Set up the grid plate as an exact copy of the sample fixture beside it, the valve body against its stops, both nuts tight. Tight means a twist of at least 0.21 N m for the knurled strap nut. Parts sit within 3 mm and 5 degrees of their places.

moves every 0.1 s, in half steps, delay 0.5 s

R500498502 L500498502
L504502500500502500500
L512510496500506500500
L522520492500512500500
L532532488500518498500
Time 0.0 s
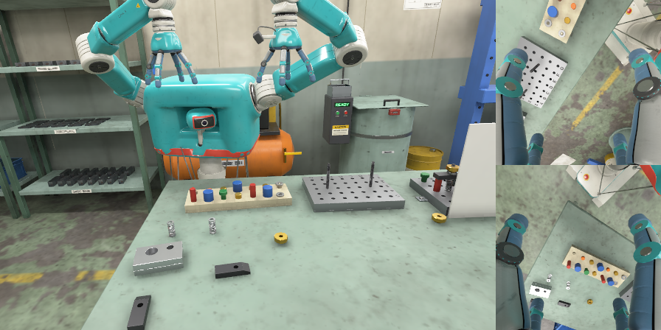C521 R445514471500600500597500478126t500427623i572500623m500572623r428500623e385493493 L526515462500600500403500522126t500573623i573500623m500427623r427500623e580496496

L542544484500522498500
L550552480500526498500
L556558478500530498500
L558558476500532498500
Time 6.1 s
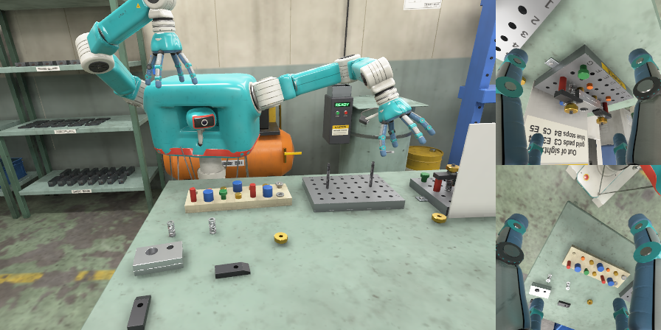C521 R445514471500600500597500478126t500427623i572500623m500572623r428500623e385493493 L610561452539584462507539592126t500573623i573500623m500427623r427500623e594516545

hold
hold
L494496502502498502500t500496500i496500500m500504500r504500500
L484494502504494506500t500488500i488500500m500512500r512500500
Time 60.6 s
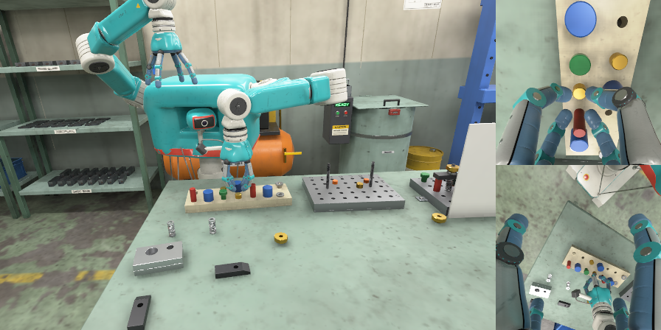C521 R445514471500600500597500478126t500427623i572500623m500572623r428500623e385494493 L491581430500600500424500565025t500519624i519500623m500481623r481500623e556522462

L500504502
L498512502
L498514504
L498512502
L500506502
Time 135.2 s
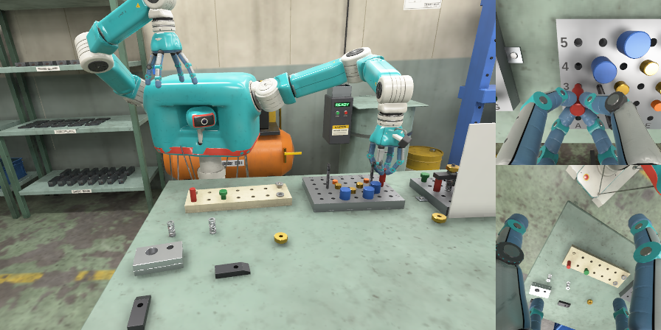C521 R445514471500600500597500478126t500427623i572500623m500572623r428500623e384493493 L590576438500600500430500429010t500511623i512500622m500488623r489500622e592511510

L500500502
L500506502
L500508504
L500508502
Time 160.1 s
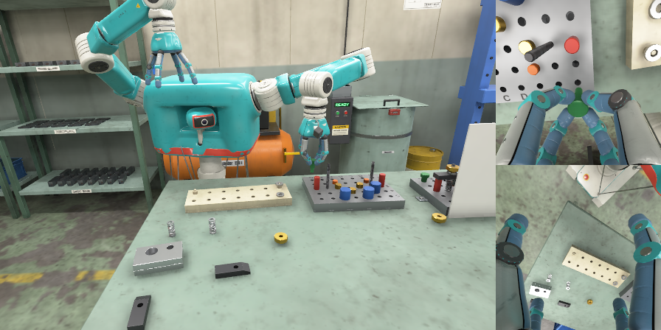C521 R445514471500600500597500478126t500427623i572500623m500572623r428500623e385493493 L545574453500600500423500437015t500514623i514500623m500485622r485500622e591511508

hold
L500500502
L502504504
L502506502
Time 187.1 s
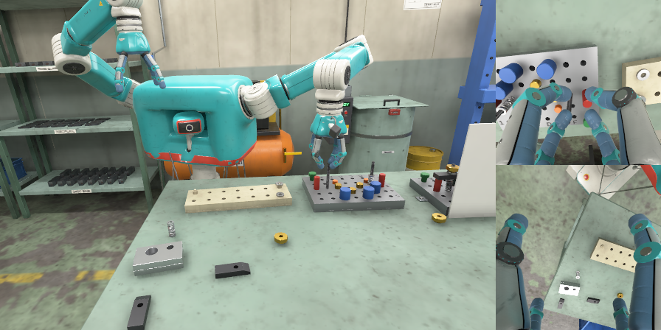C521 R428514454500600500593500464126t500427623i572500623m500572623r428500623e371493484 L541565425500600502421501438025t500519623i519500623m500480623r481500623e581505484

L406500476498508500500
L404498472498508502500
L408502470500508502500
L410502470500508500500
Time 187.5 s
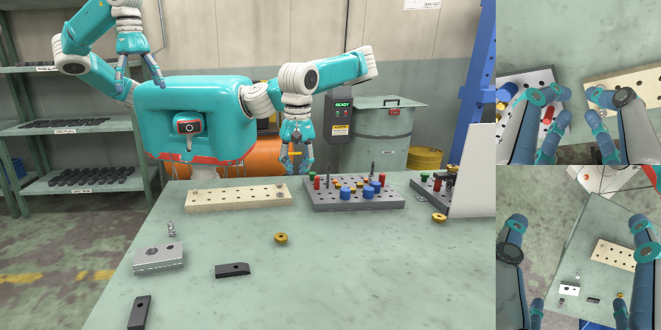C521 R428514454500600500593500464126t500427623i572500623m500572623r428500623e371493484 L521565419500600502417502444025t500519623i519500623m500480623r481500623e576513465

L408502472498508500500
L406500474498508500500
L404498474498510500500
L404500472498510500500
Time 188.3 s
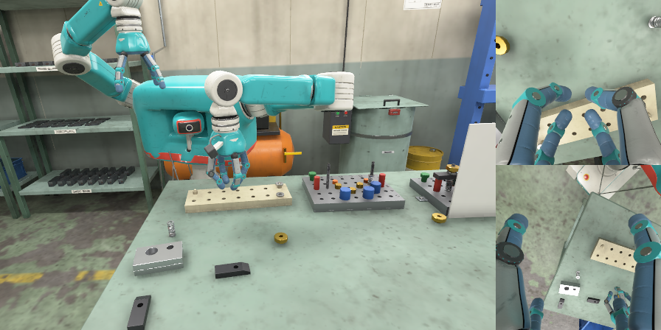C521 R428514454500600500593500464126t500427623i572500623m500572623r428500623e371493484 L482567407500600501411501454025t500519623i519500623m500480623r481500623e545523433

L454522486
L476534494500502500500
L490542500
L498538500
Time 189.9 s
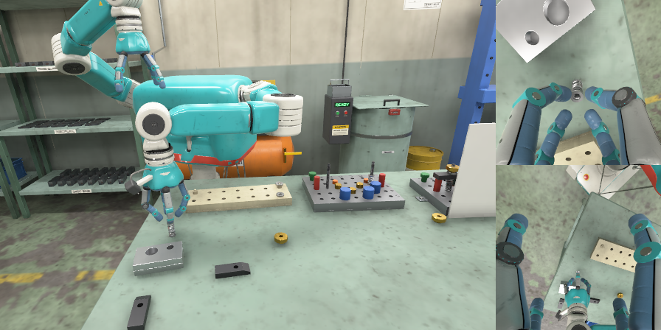C521 R428514454500600500593500464126t500427623i572500623m500572623r428500623e371493484 L453581397500600500407500462025t500519623i519500623m500480623r481500623e520532425

hold
L500498502
hold
hold
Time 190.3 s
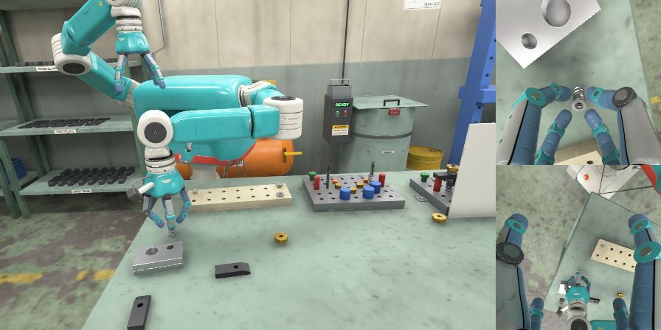C521 R428514454500600500593500464126t500427623i572500623m500572623r428500623e371493484 L453585397500600500407500462025t500519623i519500623m500480623r481500623e520534425

hold
Lt500494500i495500500m500505500r506500500
hold
Lt500494500m500505500
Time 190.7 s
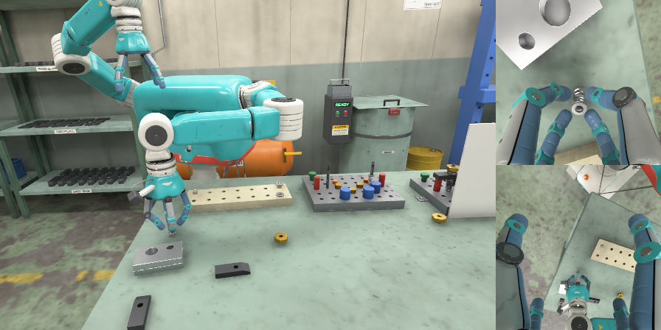C521 R428514454500600500593500464126t500427623i572500623m500572623r428500623e371493484 L453586397500600500407500462025t500519623i519500623m500480623r481500623e520534425

Lt500494500i495500500m500505500r506500500
Lt500495500i495500500m500505500r506500500
Lt500498500i495500500m500505500r506500500
Lt500497499i498500499m500503499r504500498
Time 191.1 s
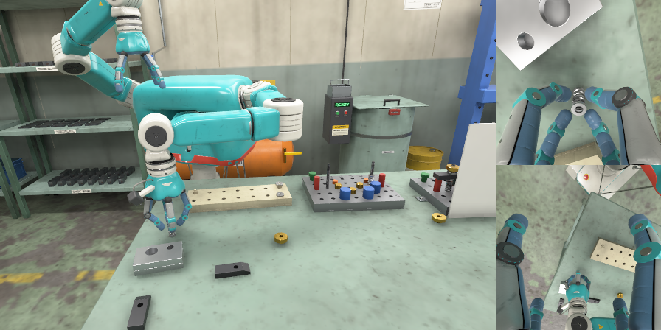C521 R428514454500600500593500464126t500427623i572500623m500572623r428500623e371493484 L453586397500600500407500462018t500515623i517500623m500483623r484500624e520534425

Lt500493496i493500495m500509495r509500494
Lt500489494i487500492m500514492r514500491
Lt500488493i485500491m500516490r517500490
Lm500516491r516500491
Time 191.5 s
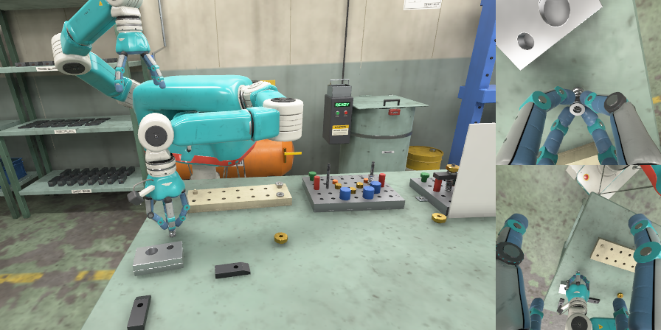C521 R428514454500600500593500464126t500427623i572500623m500572623r428500623e371493484 L453586397500600500407500462012t500511624i513500624m500486624r487500625e520534425

Li486500493
hold
L502492500
L502484500
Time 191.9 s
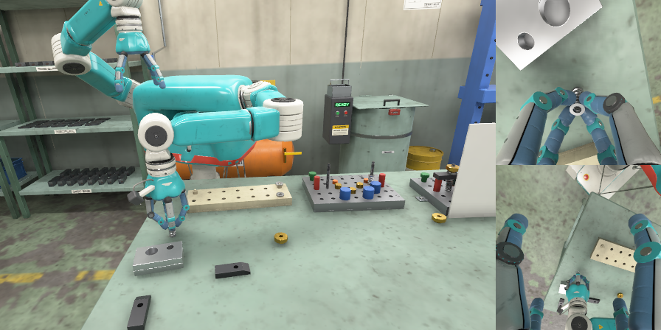C521 R428514454500600500593500464126t500427623i572500623m500572623r428500623e371493484 L453586397500600500407500462009t500510623i512500622m500487623r489500623e520534425

L500476502
L500472502
L500462502e498476500
L502450502
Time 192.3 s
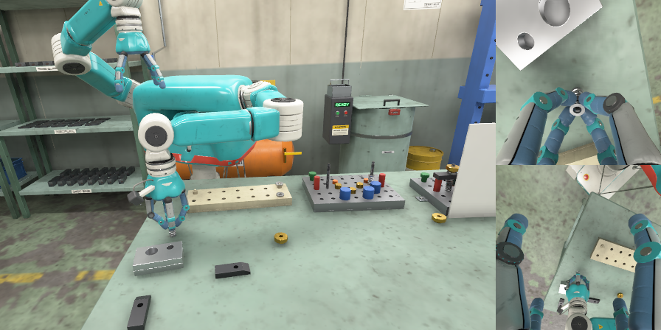C521 R428514454500600500593500464126t500427623i572500623m500572623r428500623e371493484 L453586397500600500407500462009t500510623i512500623m500487623r489500623e520534425

L506438504
L512430508
L530438516502498500500
L554456524502494500500
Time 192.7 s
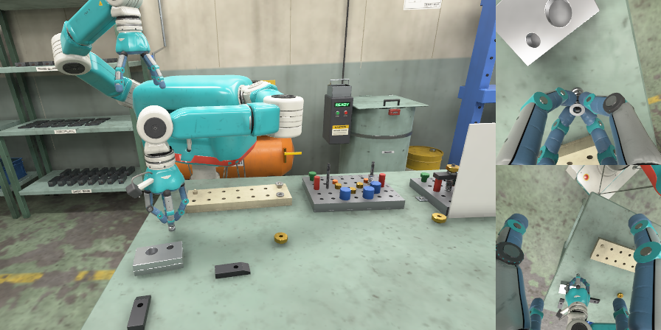C521 R428514454500600500593500464126t500427623i572500623m500572623r428500623e371493484 L453580396500600500407500462009t500510623i512500623m500487623r489500623e520531425

L576472532500490500500
L590482538500488500500
L594486538500488500500
L592490538500490498500
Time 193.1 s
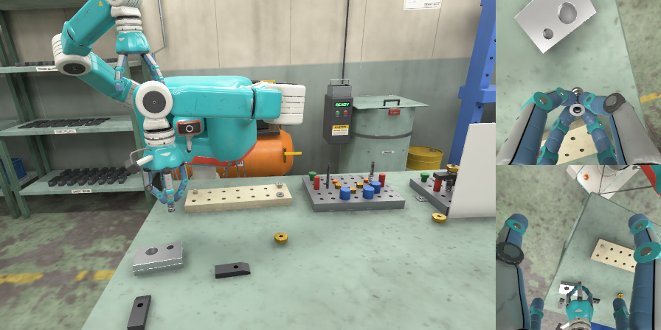C521 R428514454500600500593500464126t500427623i572500623m500572623r428500623e372493484 L458566399500600501408500461009t500510623i512500623m500487623r489500623e523524426

L590490540502490498500
L592488540502490500500
L592488540500490500500
L592490540500490500500
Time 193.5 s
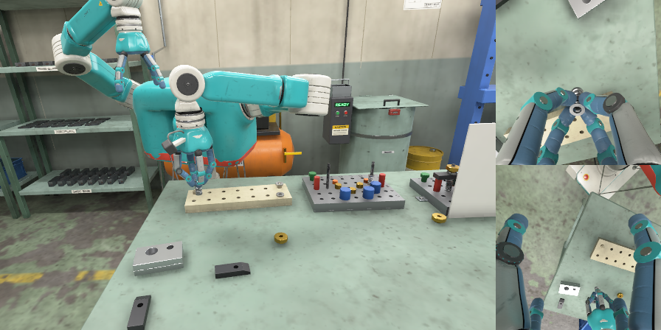C521 R428514454500600500593500464126t500427623i572500623m500572623r428500623e372493484 L477562406500600500411500453009t500510623i512500623m500487623r489500623e541521431

L592488538500490500500
L590486538500490500500
L590486538502490500500
L590490536502490500500
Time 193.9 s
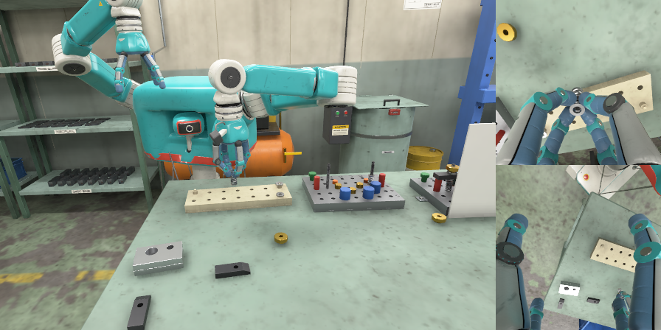C521 R428514454500600500593500464126t500427623i572500623m500572623r428500623e372493484 L497561415500600500415500447009t500510623i512500623m500487623r489500623e560518444

L590490536500488498500
L590490538500488498500
L588490538500490500500
L588490536500490500500
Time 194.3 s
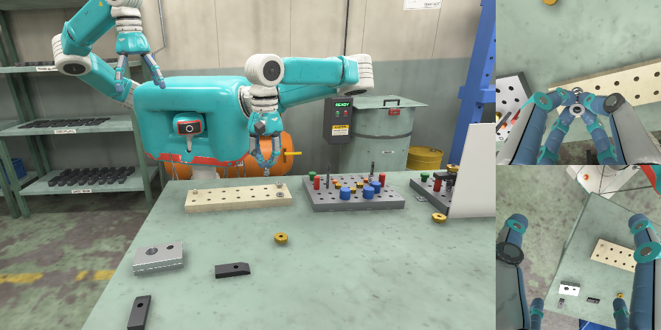C521 R428514454500600500593500464126t500427623i572500623m500572623r428500623e372493484 L516559423500600500420500441009t500510623i512500623m500487623r489500623e574513463

L584488536500490500500
L576488534500492500500e504486576
L560492528500494500500
L542496518500494500500
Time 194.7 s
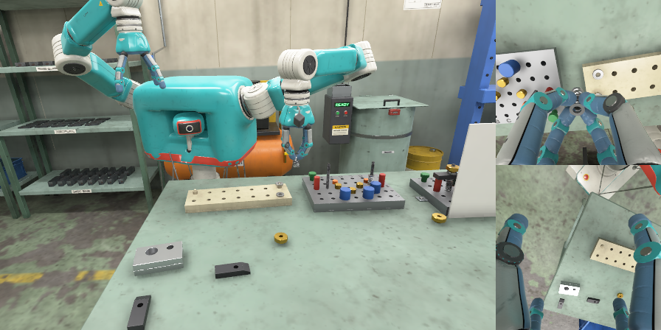C521 R428514454500600500593500464126t500427623i572500623m500572623r428500623e372493484 L536558431500600500425500434009t500510623i512500623m500487623r489500623e581505485

L524504510r514500492
L510512504
L504512502
hold
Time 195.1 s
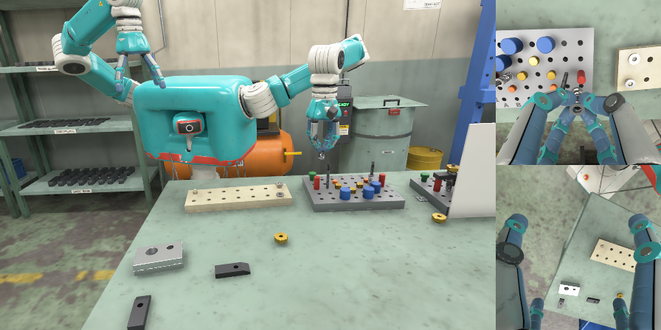C521 R428514454500600500593500464126t500427623i572500623m500572623r428500623e371493484 L551556437500600500429500430009t500510623i512500623m500487623r489500623e582501502

hold
hold
hold
hold
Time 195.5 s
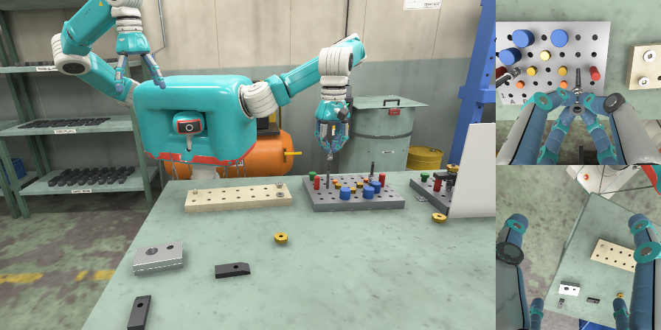C521 R428514454500600500593500464126t500427623i572500623m500572623r428500623e371493484 L553559438500600500430500429009t500510623i512500623m500487623r489500623e581501505

L500496500
hold
L500498500
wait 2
L500500500
L498504500
L496506502502500500500
L498506502
L498506502
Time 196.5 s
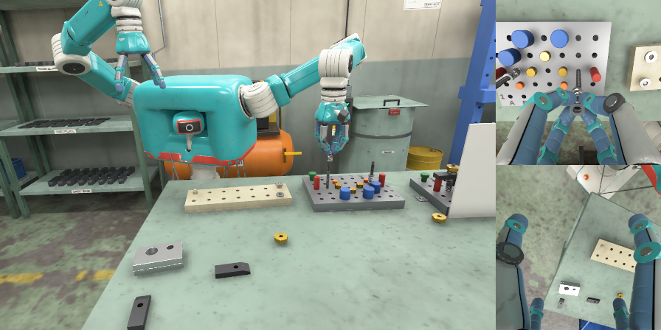C521 R428514454500600500593500464126t500427623i572500623m500572623r428500623e371493484 L553559438500600500430500429009t500510623i512500623m500487623r489500623e581501505

L500504502
L500502502
L500502500
hold
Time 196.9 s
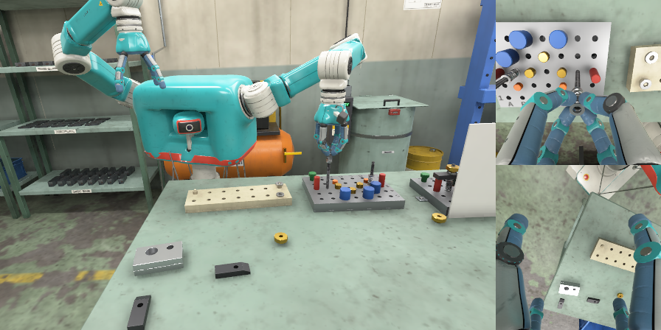C521 R428514454500600500593500464126t500427623i572500623m500572623r428500623e371493484 L552561438500600501430501429009t500510623i512500623m500487623r489500623e581501504

hold
hold
L502506502
L502518502
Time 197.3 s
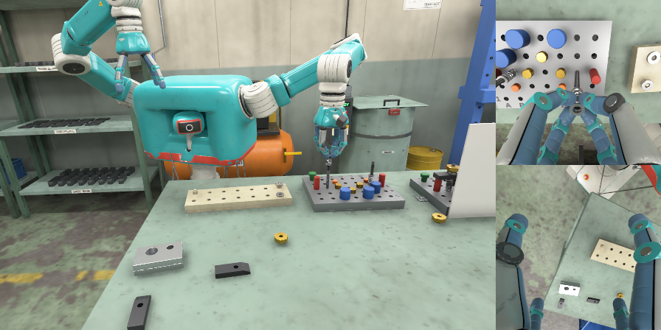C521 R428514454500600500593500464126t500427623i572500623m500572623r428500623e371493484 L552562438500600501430501429009t500510623i512500623m500487623r489500623e581501504

L502528502
L502532500
L500534502
L500534502
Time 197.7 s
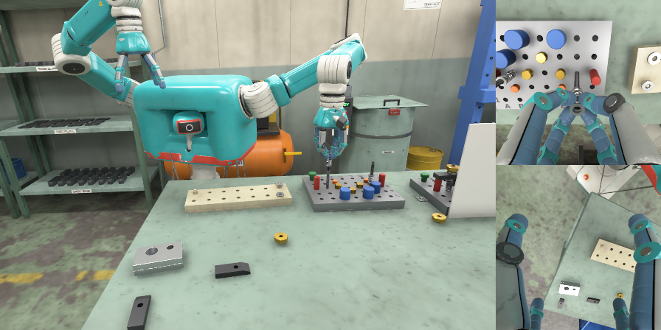C521 R428514454500600500593500464126t500427623i572500623m500572623r428500623e371493484 L552563438500600501430501429009t500510623i512500623m500487623r489500623e581501504

L500534502
L500532502
L500524502
L500516502
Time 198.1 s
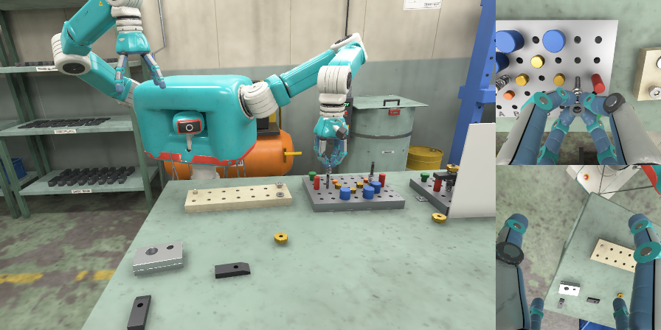C521 R428514454500600500593500464126t500427623i572500623m500572623r428500623e371493484 L553571438500600501430501429009t500510623i512500623m500487623r489500623e581501502

L502510502
L500508502
L500504502t500490494i488500494m501514492r511500494
Lt500491495i490500495m501512493r510500495
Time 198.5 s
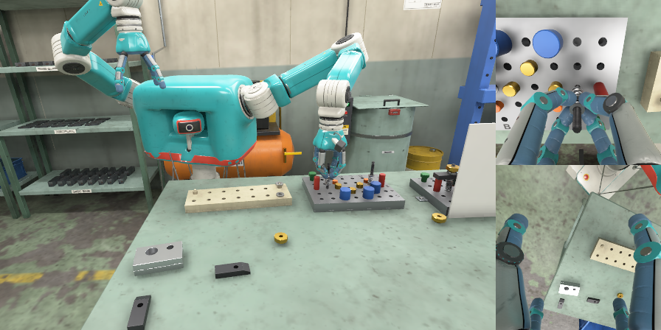C521 R428514454500600500593500464126t500427623i572500623m500572623r428500623e371493484 L552578438500600501430501429009t500510623i512500623m500487623r489500623e581501500

Lt500490495i488500494m501514493r511500495
Lt500489494i487500493m501515492r513500494
Lt500491496i489500495m501512494r510500495
Lt500497498i496500498m500504498r504500498
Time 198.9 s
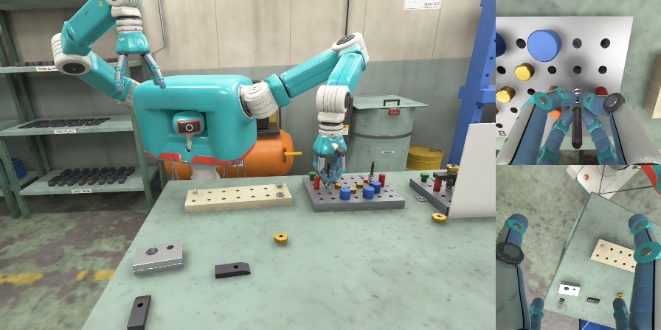C521 R428514454500600500593500464126t500427623i572500623m500572623r428500623e371493484 L553580438500600501430501429009t500510623i512500623m500487623r489500623e581501499

Lt500501500i501500500m500499500r499500500
Lt500502500i502500500m500498500r498500500
Lt500503500i503500500m500497500r497500500
Lt500504500i504500500m500496500r496500500
Lt500507500i506500500m500495500r494500500
L500496500t500505500i504500500m500497500
Li501500500m500499500
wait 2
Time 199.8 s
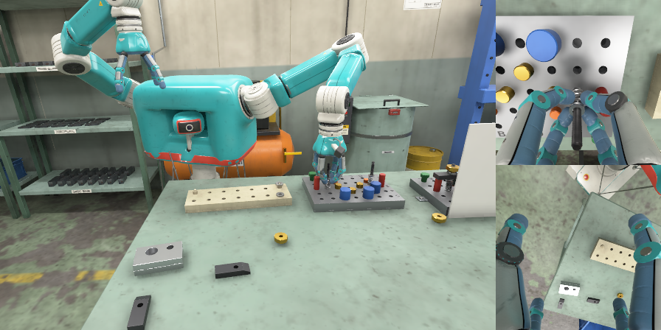C521 R428514454500600500593500464126t500427623i572500623m500572623r428500623e371493484 L553581438500600501430501429016t500514623i516500623m500484623r486500623e581501499

hold
hold
hold
hold
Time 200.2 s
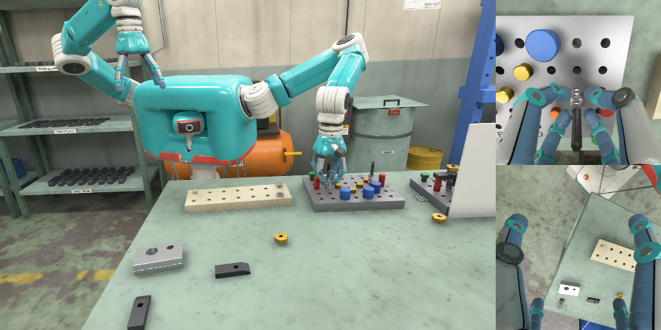C521 R428514454500600500593500464126t500427623i572500623m500572623r428500623e371493484 L553580438500600501430501429024t500519623i518500623m500481623r481500623e581501499

hold
L500484500
L502470500e502504512
L500452502e502504518
L498438502e500500518
L494428500500502500500e500498512
L486428496500506500500e502502500
L472454484500518500500
L458482470500528500500
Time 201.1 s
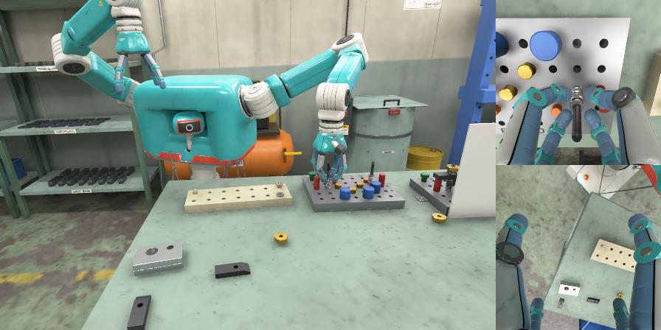C521 R428514454500600500593500464126t500427623i572500623m500572623r428500623e371493484 L553576438500600501430501429024t500519623i518500623m500481623r481500623e581501501

L452496464500532500500
L452498464500534500500
L452496466500534500500
L452496468500532500500
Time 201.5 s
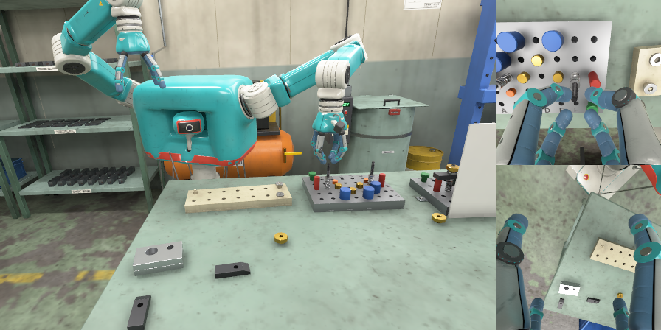C521 R428514454500600500593500464126t500427623i572500623m500572623r428500623e371493484 L549562436500600500425500434024t500519623i518500623m500481623r481500623e582502501

L452496466500532500500
L452496464500534500500
L450496462500534502500
L450496462500534500500
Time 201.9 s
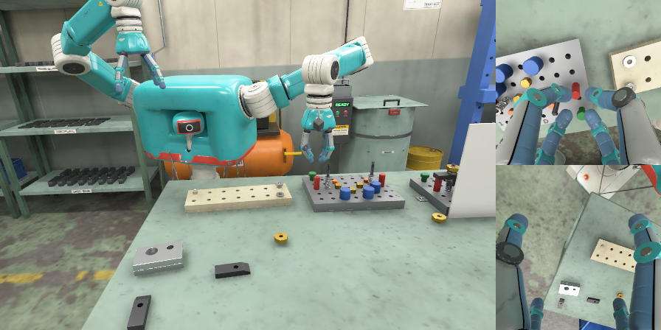C521 R428514454500600500593500464126t500427623i572500623m500572623r428500623e371493484 L539562429500600501411501454024t500519623i518500623m500481623r481500623e581505487

L450496464498532500500
L446496466498534500500
L446496466500534500500
L446496464500532500500
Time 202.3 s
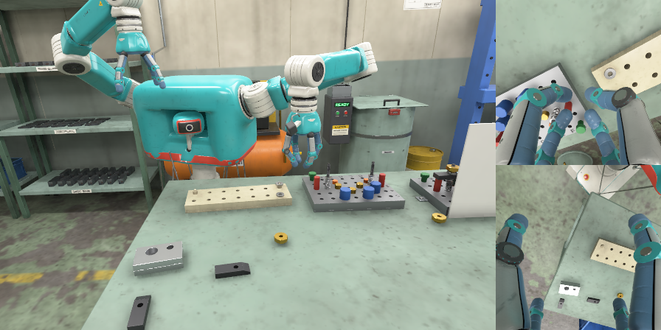C521 R428514454500600500593500464126t500427623i572500623m500572623r428500623e371493484 L528561420500600501402500478024t500519623i518500623m500481623r481500623e578509472

L448498464500532500500e460512446
L448498468498534500500
L448500470498534500500
L446502468500534500500
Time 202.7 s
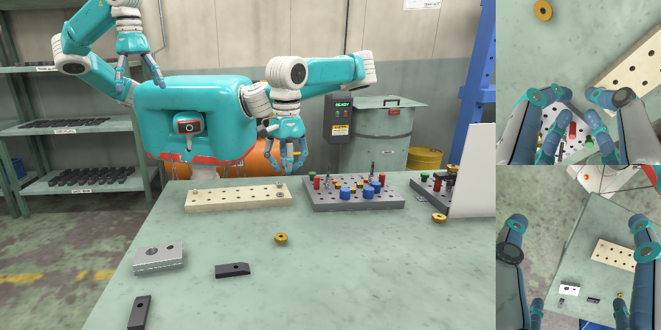C521 R428514454500600500593500464126t500427623i572500623m500572623r428500623e371493484 L516561412501600501400501503024t500519623i518500623m500481623r481500623e572514458

L446504466500534502500
L446508466500534502500
L446512470498532500500
L446514470498532500500
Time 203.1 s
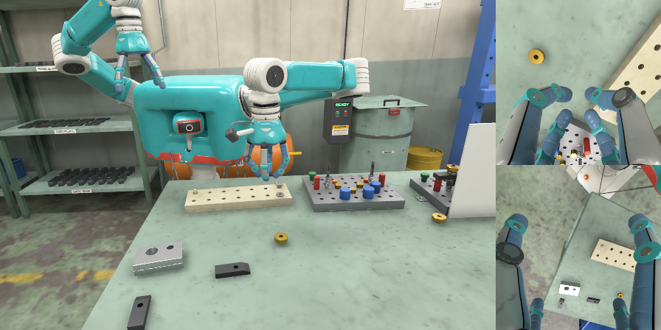C521 R428514454500600500593500464126t500427623i572500623m500572623r428500623e371493484 L506562405501600500403501525024t500519623i518500623m500481623r481500623e563517447

L444514468500534500500
L442514468500534500500
L442514470498532500500
L442514470498532500500
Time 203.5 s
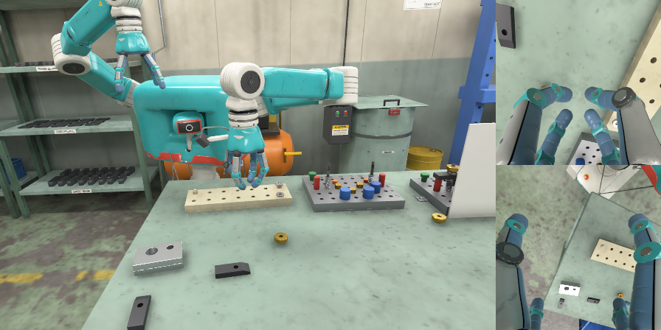C521 R428514454500600500593500464126t500427623i572500623m500572623r428500623e371493484 L495564398500600501413500549024t500519623i518500623m500481623r481500623e552521437

L442512470498534502500
L442512468500534502500
L446512468500532500500
L446514470498534500500
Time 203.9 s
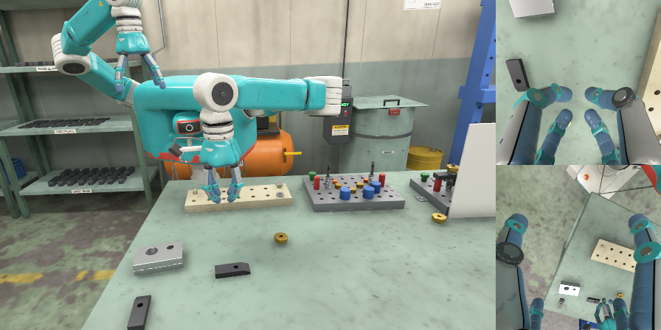C521 R428514454500600500593500464126t500427623i572500623m500572623r428500623e371493484 L480568390501600500430500571024t500519623i518500623m500481623r481500623e539524430

L446512470498532500500
L448512470500530500500
L456510474500528500500
L464508478498522500500
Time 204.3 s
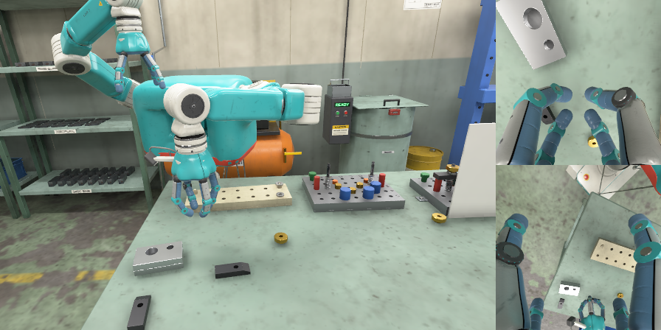C521 R428514454500600500593500464126t500427623i572500623m500572623r428500623e371493484 L468572382500600501450500587024t500519623i518500623m500481623r481500623e525527426

L474504484498516500500
L480502490498510500500
L490498496498506502500
hold
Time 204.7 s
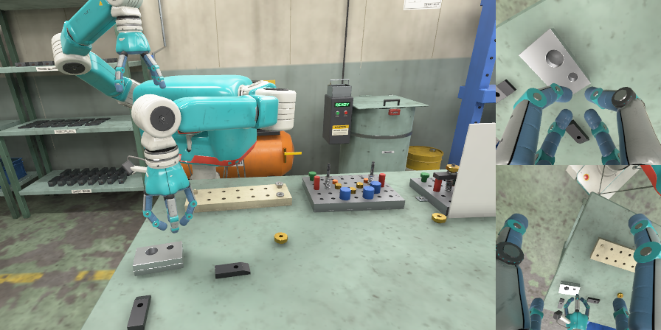C521 R428514454500600500593500464126t500427623i572500623m500572623r428500623e371493484 L458575376501600501469500595024t500519623i518500623m500481623r481500623e510529424

L502496502500500500500
hold
hold
Lt500504499i503500500m500497500r497500500
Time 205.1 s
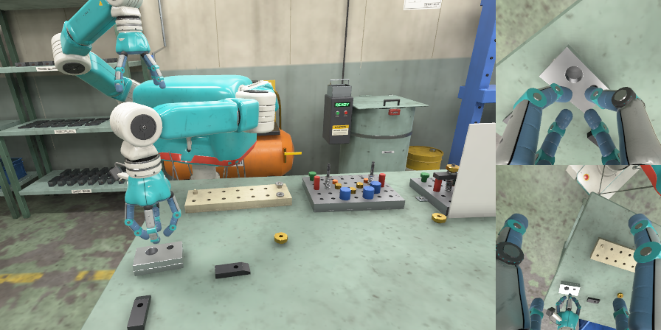C521 R428514454500600500593500464126t500427623i572500623m500572623r428500623e371493484 L452576373501600500479500598024t500519623i518500623m500481623r481500623e503529424

hold
Lt500505500i506500502r494500502
Lt500507501i506500502m500497500r494500502
Lt500507501i506500502m500496500r494500502
